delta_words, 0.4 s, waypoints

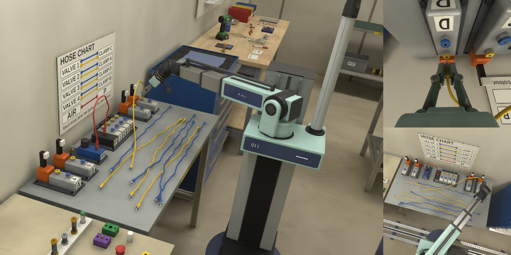R -159 913 2119, -57 80 18, -30 0 -95, 11. Base. Camera 1020, 6 46 88, 99 -12 0

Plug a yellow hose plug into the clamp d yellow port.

R right 0 close 11 B500500500
